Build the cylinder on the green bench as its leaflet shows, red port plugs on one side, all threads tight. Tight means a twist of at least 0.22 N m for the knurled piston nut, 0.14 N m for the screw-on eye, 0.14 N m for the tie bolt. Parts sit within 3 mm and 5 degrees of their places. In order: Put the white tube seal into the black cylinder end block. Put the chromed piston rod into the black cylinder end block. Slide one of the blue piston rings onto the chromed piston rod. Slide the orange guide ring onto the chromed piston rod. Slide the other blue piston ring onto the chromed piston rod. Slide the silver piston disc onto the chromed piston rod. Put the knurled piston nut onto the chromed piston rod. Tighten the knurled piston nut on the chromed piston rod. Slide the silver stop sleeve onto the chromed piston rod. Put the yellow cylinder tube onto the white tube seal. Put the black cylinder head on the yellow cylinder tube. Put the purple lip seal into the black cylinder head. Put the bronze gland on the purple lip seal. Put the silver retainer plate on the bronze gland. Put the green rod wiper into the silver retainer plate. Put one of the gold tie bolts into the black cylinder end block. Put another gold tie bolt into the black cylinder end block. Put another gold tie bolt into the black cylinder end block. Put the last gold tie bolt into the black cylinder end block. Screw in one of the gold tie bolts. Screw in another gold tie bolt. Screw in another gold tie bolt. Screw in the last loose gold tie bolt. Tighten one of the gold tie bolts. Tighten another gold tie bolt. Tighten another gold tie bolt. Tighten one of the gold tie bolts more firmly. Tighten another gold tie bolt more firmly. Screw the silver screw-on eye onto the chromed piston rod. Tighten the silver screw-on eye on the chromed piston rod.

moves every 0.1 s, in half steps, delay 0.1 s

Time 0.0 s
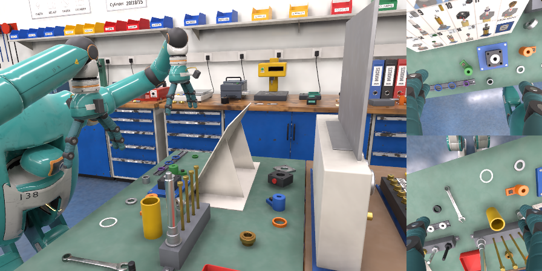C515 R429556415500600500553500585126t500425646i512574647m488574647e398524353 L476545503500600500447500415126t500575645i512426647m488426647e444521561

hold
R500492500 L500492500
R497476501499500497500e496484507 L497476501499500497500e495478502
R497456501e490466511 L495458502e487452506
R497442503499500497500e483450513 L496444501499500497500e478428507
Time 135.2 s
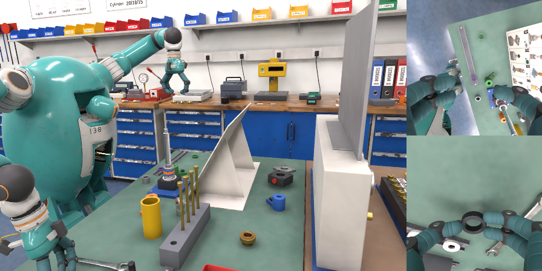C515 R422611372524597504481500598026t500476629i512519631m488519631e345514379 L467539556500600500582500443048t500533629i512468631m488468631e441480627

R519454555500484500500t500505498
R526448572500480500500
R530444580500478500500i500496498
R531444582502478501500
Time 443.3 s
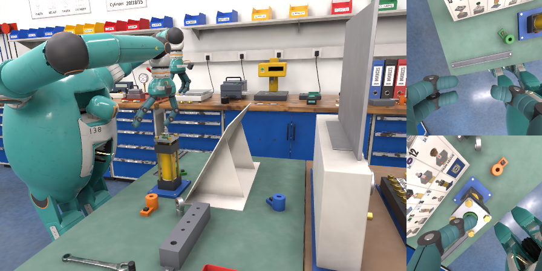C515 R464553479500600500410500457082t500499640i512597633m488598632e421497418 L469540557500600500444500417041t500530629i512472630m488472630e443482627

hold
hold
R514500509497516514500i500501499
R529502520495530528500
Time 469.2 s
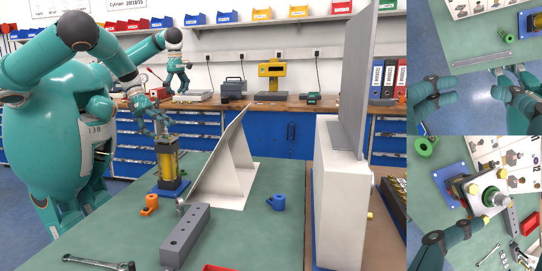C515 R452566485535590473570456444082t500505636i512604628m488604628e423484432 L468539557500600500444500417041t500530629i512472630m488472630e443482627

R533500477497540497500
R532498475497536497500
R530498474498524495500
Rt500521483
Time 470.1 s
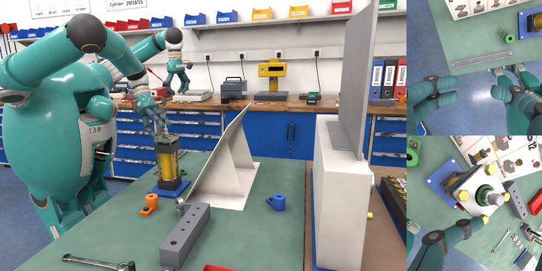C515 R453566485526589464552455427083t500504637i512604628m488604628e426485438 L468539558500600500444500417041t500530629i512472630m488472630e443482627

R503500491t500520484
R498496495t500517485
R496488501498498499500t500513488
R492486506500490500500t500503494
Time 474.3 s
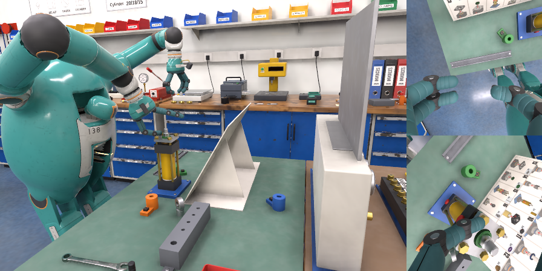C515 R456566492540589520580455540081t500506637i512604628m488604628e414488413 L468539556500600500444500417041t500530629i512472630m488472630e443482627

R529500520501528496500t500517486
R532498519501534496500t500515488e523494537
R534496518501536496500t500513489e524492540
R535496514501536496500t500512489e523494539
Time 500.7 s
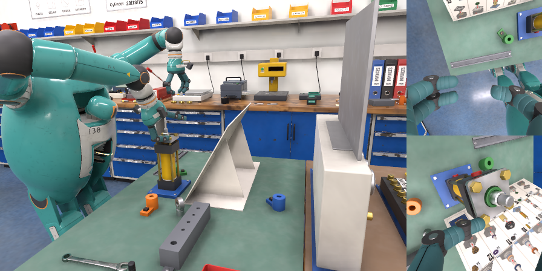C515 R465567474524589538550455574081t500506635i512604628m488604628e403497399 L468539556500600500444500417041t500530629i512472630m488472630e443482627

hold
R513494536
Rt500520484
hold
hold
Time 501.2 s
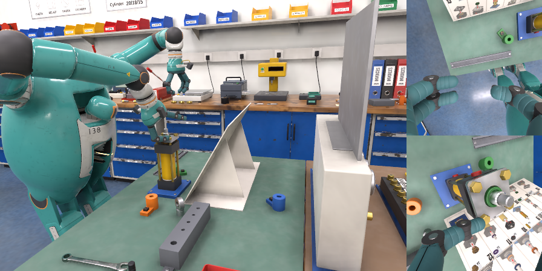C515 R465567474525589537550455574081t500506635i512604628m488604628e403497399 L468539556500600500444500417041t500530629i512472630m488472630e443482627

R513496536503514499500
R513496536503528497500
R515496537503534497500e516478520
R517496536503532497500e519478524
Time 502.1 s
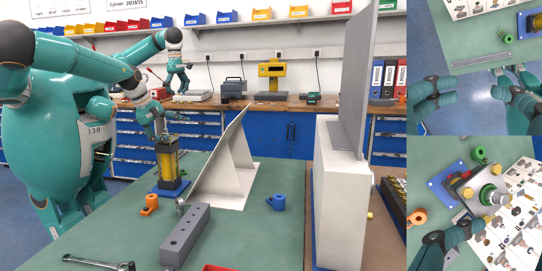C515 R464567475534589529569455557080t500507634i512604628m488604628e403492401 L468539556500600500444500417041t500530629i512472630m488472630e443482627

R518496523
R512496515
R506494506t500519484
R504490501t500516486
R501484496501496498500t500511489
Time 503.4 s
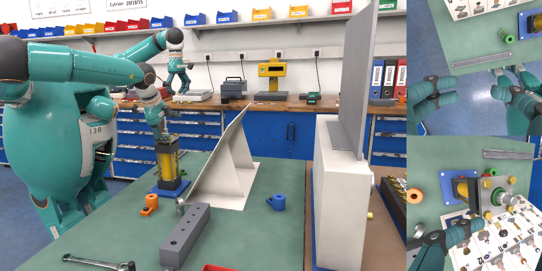C515 R465565471512589544525454585082t500505637i512604628m488604628e402501397 L469540557500600500444500417041t500530629i512472630m488472630e443482627

R514504503501444498500t500501500e537522527
R509504503501458498500
R506502502498474499500
R504500501498488499500
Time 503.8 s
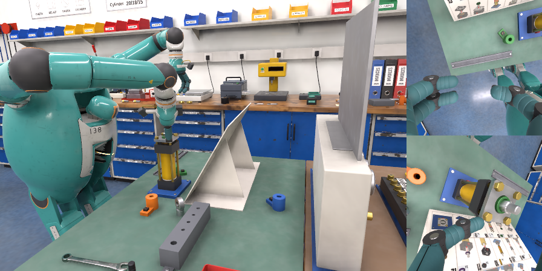C515 R468565471493588546488453588082t500505637i512604628m488604628e410506402 L469540557500600500444500417041t500530629i512472630m488472630e443482627

R502500501500496500500
hold
hold
R499500502500498500500
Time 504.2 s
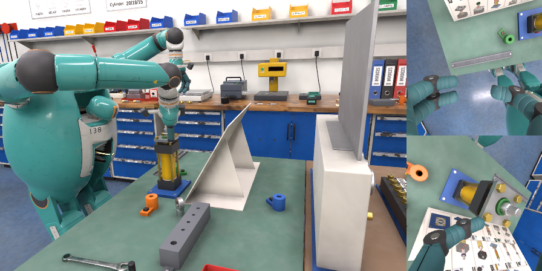C515 R468565471491589545483454587081t500506637i512604628m488604628e411507404 L469540557500600500444500417041t500530629i512472630m488472630e443482627

R501500503500496500500
R503502503500492500500
R503502503500490500500
R502502505500490500500
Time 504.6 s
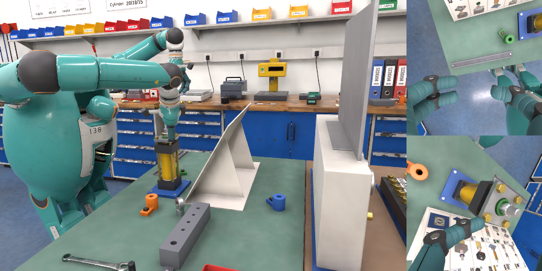C515 R468566472489589545480454586081t500506637i512604628m488604628e412507405 L469540557500600500444500417041t500530629i512472630m488472630e443482627

R499502508498492499500
R497502509
R496502511
R497502516t500501498
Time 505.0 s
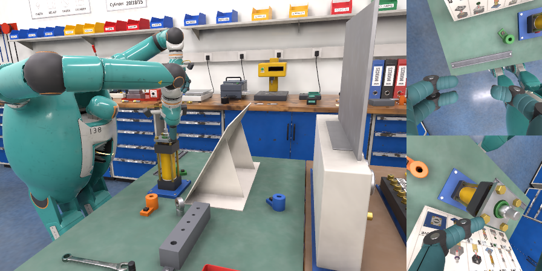C515 R468566473487589544475454585081t500505637i512604628m488604628e414507406 L469540557500600500444500417041t500530629i512472630m488472630e443482627

R495502521t500503495
R492502525502498501500
R489502526t500506493
R490502524t500512490
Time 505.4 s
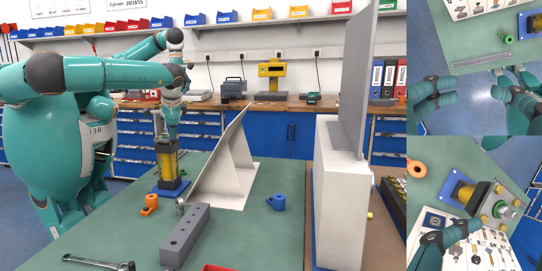C515 R468566474487589543476455586084t500503636i512604628m488604628e414507407 L469540556500600500444500417041t500530629i512472630m488472630e443482627

Rt500517487
Rt500520486
Rt500519488
R489498526t500518489
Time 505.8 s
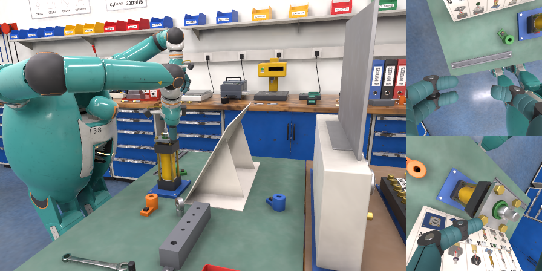C515 R468567474487589543476455586084t500503634i512604628m488604628e414508407 L469540556500600500444500417041t500530629i512472630m488472630e443482627

R486496529t500517491
R483496532502500501500t500517491
R482498534502512501500t500518490
R482500534504526501500t500519487e489488490
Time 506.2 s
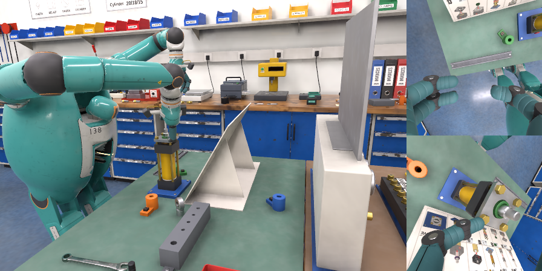C515 R468566474488589543476455586082t500505636i512604628m488604628e414507406 L469540556500600500444500417041t500530629i512472630m488472630e443482627

R483502537504532501500t500520484
R485502537504532501500t500518485
R489500539504518501500t500517486
Rt500516487
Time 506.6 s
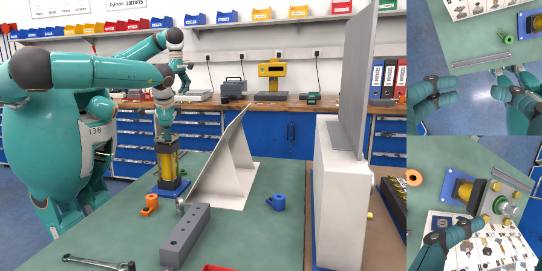C515 R467566473498589545495455589081t500506637i512604628m488604628e409504402 L469540556500600500444500417041t500530629i512472630m488472630e443482627

Rt500515487
R493500540t500514488
R493500540502500501500
R492500537502514501500t500516487
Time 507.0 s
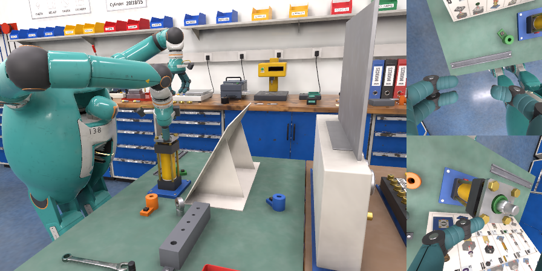C515 R467566474500589545500455589082t500505636i512604628m488604628e409504402 L469540556500600500444500417041t500530629i512472630m488472630e443482627

R492500537504526501500t500517486
R493500538504532501500t500519485
R495498539503532499500t500520484
R497498539503520499500t500521483e504482508
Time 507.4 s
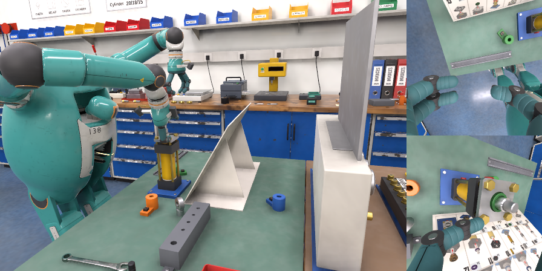C515 R466566474508589544517455588082t500505635i512604628m488604628e406502400 L468539556500600500444500417041t500530629i512472630m488472630e443482627

hold
hold
hold
R504496539504512499500t500520483
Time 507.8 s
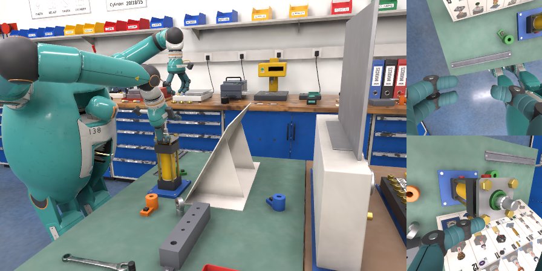C515 R466567474513589543525455586081t500506635i512604628m488604628e405500400 L468539556500600500444500417041t500530629i512472630m488472630e443482627

R504494539503528499500
R505494540503534499500
R507494541503532497500
R510494539505520498500
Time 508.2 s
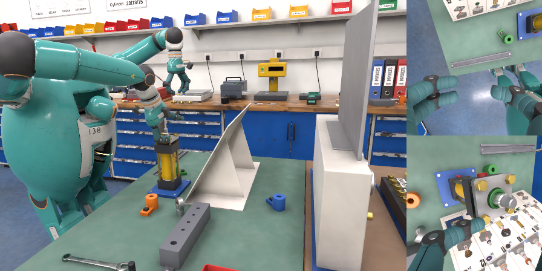C515 R465567474519590540540456580081t500506635i512604628m488604628e404497399 L468539556500600500444500417041t500530629i512472630m488472630e443482627

hold
R515494537
hold
R515494537503502497500
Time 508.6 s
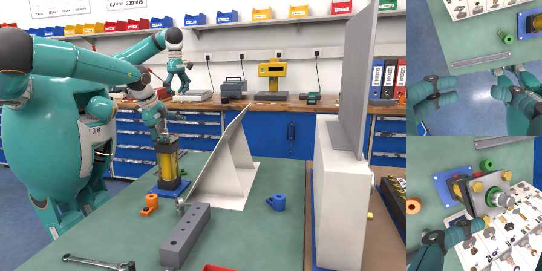C515 R465567474523589538548455576081t500506635i512604628m488604628e403496399 L468539556500600500444500417041t500530629i512472630m488472630e443482627

R515494537503514497500
R515494537503528497500e514474522
R515494537503534497500
R517494536501532496500
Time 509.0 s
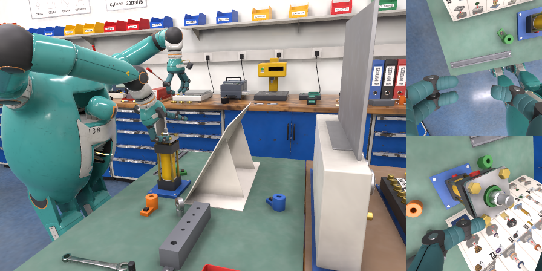C515 R464567474527589535556455570081t500506635i512604628m488604628e403493400 L468539556500600500444500417041t500530629i512472630m488472630e443482627

R520494534503520497500
hold
hold
R517492525
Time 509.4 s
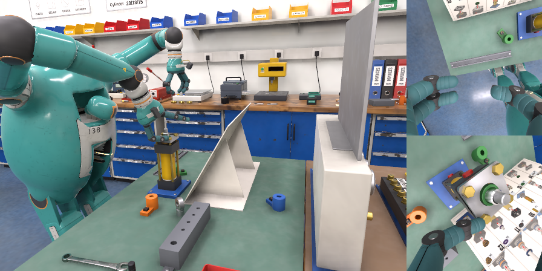C515 R464567475533590530567456560081t500506635i512604628m488604628e403490402 L468539556500600500444500417041t500530629i512472630m488472630e443482627

R511494517
R506494508
R501490503t500518484
R501484498501496496500t500514487
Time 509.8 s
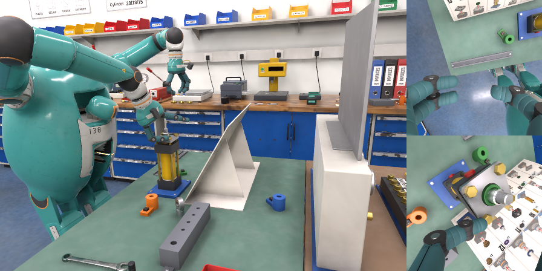C515 R463567474533589531566455560077t500510633i512604628m488604628e402491400 L468539557500600500444500417041t500530629i512472630m488472630e443482627

R500484494500488500500t500502498
R505490491500472500500t500487512
R513494494500454500500t500484515
R522498497500440500500t500486512
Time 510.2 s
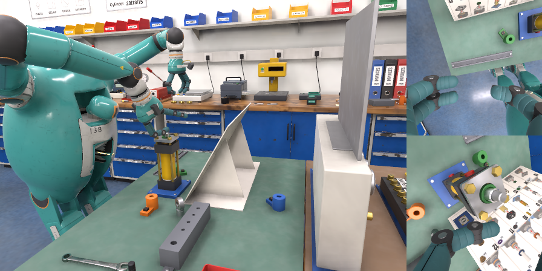C515 R464564474531589535558454567068t500519625i512604628m488604628e399491398 L469540557500600500444500417041t500530629i512472630m488472630e443482627

R529498501500432500500
R530498506500430500500e543536523
R527500509500428500500t500498501e552532534
R525500513500428500500e555534544
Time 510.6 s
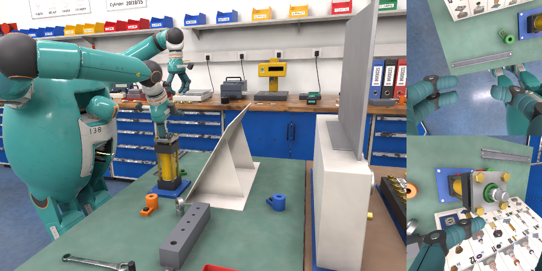C515 R469563474510589545521454586081t500506637i512604628m488604628e406499400 L469540557500600500444500417041t500530629i512472630m488472630e443482627

R524500517500430500500e558530553
R523498518499430497500t500500499e558524564
R523502520499430497500e559522575
R521500524500430500500e556514584
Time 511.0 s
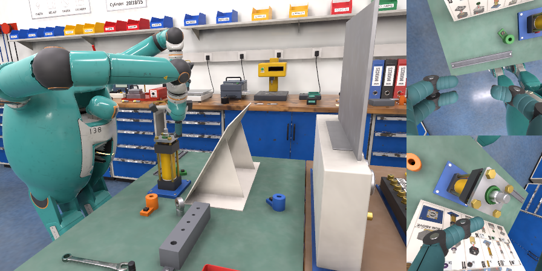C515 R473563477485589544473454584082t500505637i512604628m488604628e418506412 L469540557500600500444500417041t500530629i512472630m488472630e443482627

R516500527500430500500e553510592
R512502527498430499500e544510593
R509498529499430497500e537504597
R505502529499434497500e529504594
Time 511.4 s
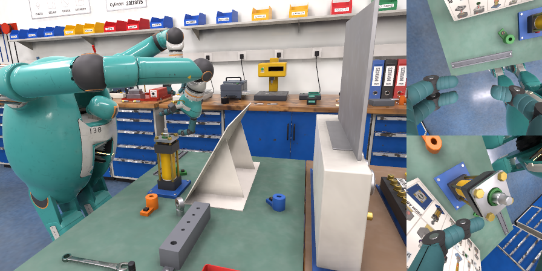C515 R476563482465588531434453558082t500505636i512604628m488604628e430509432 L469540557500600500444500417041t500530629i512472630m488472630e443482627

R502502526498442499500e520502583
R498508518500456500500
R499516510500474500500
R499508504501488498500
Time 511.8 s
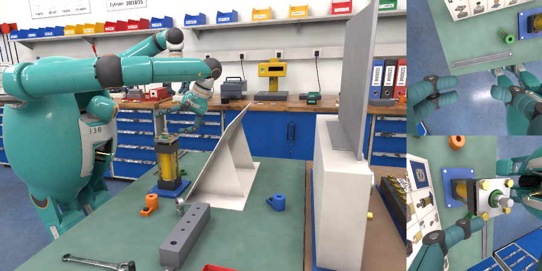C515 R477564487455589513415453525082t500505636i512604628m488604628e435510449 L469540557500600500444500417041t500530629i512472630m488472630e443482627

hold
hold
hold
R499502502500498500500
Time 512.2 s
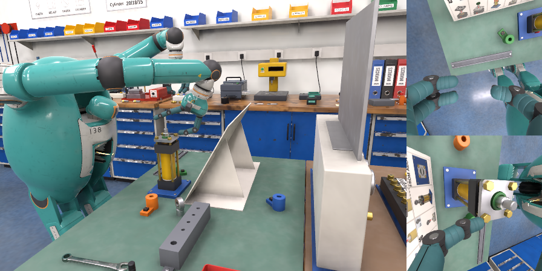C515 R476565488455589511413454520082t500505636i512604628m488604628e435511450 L469540557500600500444500417041t500530629i512472630m488472630e443482627

R499504502500496500500
R501504504500494500500
R500502506500492500500
R496502505497492501500
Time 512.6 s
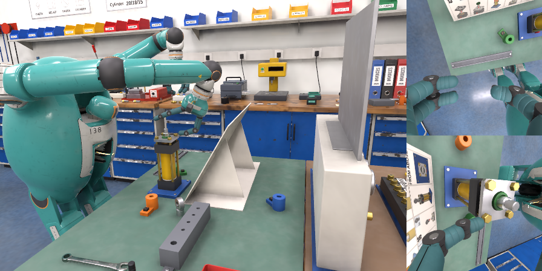C515 R476566488455589509413454517082t500505636i512604628m488604628e435511451 L469540557500600500444500417041t500530629i512472630m488472630e443482627

R495502502498494499500
R490502503500496500500
R487500502
R484500503t500502498
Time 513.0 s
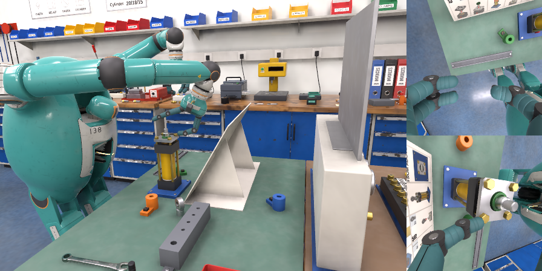C515 R475566489455589507412454514083t500504637i512604628m488604628e435511451 L469540557500600500444500417041t500530629i512472630m488472630e443482627

R480502504t500507494
R476504502t500511491
R473506499t500515488
Rt500520485
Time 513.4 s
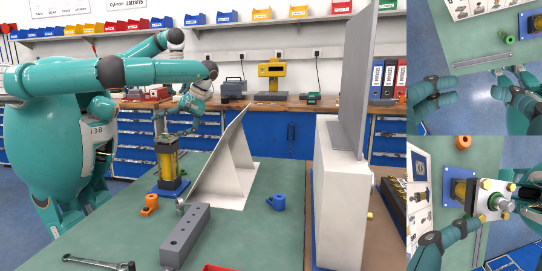C515 R474566489456589507412455514086t500500637i512604628m488604628e435510448 L469540557500600500444500417041t500530629i512472630m488472630e443482627

Rt500521484
R475504500t500521484
hold
Rt500521485
R471502499
R469502498501500504500t500520486
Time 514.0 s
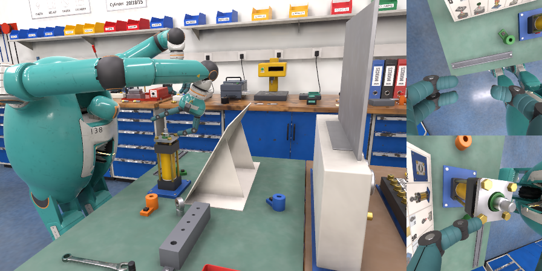C515 R474566489456590508412455515085t500502636i512604628m488604628e434510447 L470540557500600500444500417041t500530629i512472630m488472630e443482627

R469504498501512504500t500520486
R469504498499526504500e491500463
R468506500499532504500t500521485e489498458
R468506502500530506500t500521484e489502458
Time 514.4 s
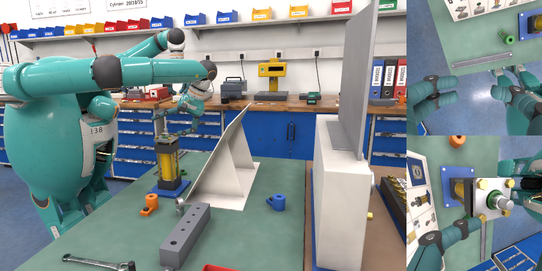C515 R474566488458590514415456528086t500501637i512604628m488604628e434510443 L470540557500600500444500417041t500530629i512472630m488472630e443482627

R467506504502518507500
R468506506
Rt500521484
hold
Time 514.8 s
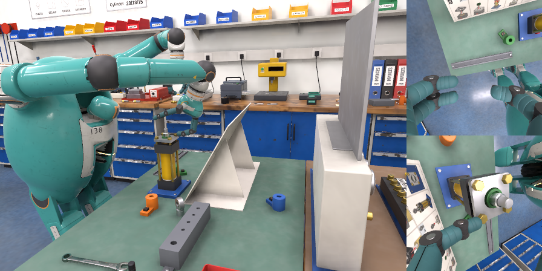C515 R474566488460590520419455538085t500502637i512604628m488604628e432509438 L470540557500600500444500417041t500530629i512472630m488472630e443482627

R470504509
R478504507
R487502506
R494500504t500521483
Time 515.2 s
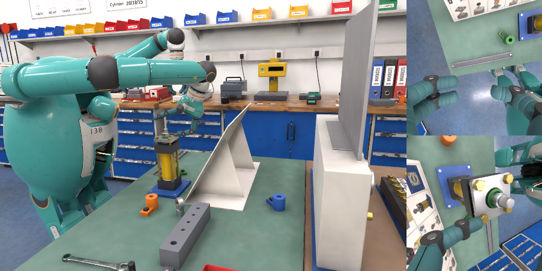C515 R475566488459589520419455538083t500504636i512604628m488604628e433510439 L469540557500600500444500417041t500530629i512472630m488472630e443482627

R501496503t500521483
R504490499499500502500t500518484
R509486492498506499500t500503498
R510490478500520500500t500487512
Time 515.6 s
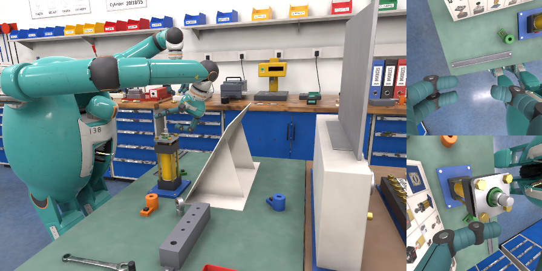C515 R476565487458589519420454538063t500524620i512604628m488604628e433510443 L468539557500600500444500417041t500530629i512472630m488472630e443482627

R506494464500536500500t500483515
R495496454500550500500t500485512
R483496452502558501500e458488399
R471498454502560501500e445484395
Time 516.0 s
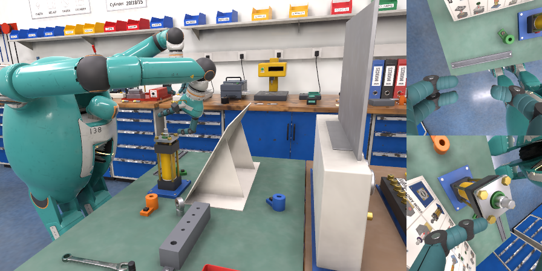C515 R476563479466589531435454560080t500507635i512604628m488604628e430510432 L469540557500600500444500417041t500530629i512472630m488472630e443482627

R463498460500560500500e435484398
R455500470500562500500e429484404
R448502480502562501500e425482415
R446500492502560501500e428478431
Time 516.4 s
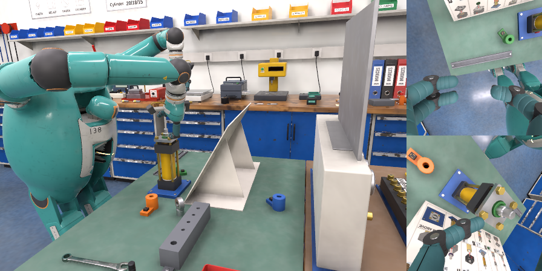C515 R468563472484589543469454583082t500505637i512604628m488604628e416506409 L469540557500600500444500417041t500530629i512472630m488472630e443482627

R446500503500560500500e433472448
R449500514499558502500e445470462
R457500521501552503500e459468478
R470510521502538501500
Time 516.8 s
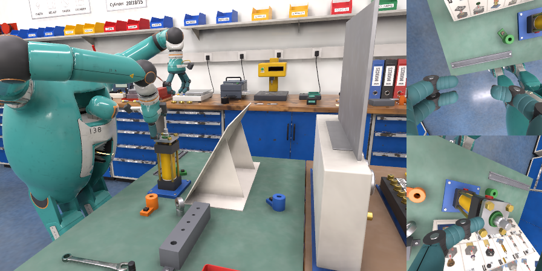C515 R457563473505589545509454589082t500505637i512604628m488604628e402500397 L469540557500600500444500417041t500530629i512472630m488472630e443482627

R485512518500522500500
R494510511499510502500
hold
hold
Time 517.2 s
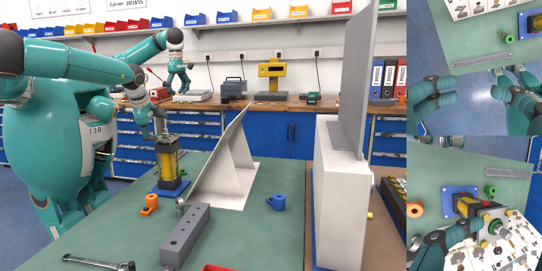C515 R454565477511589544522454586082t500505637i512604628m488604628e399497396 L469540557500600500444500417041t500530629i512472630m488472630e443482627

hold
R500502500500502500500
R500502500500504500500
R498502499500506500500
R497502501502508501500
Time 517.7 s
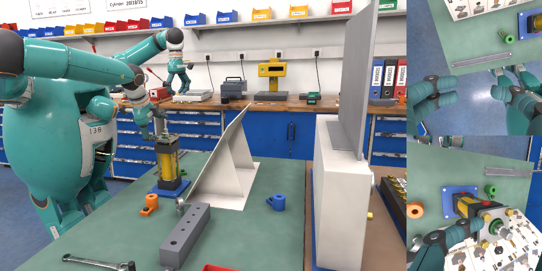C515 R454566477512589544524454586082t500505637i512604628m488604628e399497396 L469540557500600500444500417041t500530629i512472630m488472630e443482627

R500502506
R501500509
R502500511
R504502512t500501499
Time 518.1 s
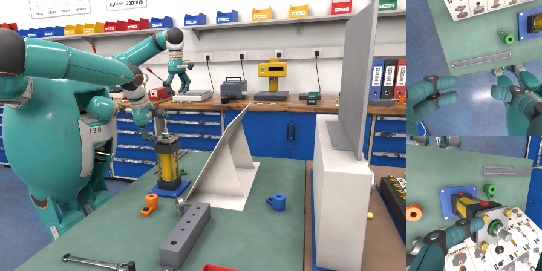C515 R454566478513589544527454585082t500504637i512604628m488604628e399497396 L469540557500600500444500417041t500530629i512472630m488472630e443482627

R505502516t500504494
R507502522501500498500t500506494
R506502525t500508492
R504502527t500514489
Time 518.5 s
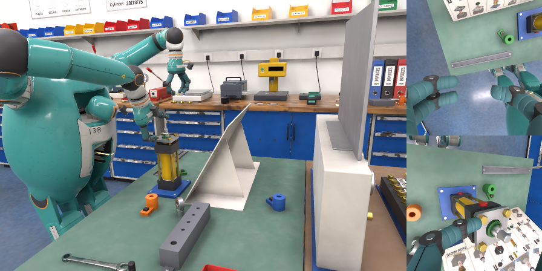C515 R454566479513589544527454585086t500501636i512604628m488604628e401496397 L468540556500600500444500417041t500530629i512472630m488472630e443482627

Rt500519486
Rt500521485
Rt500520487
R505498529t500519488
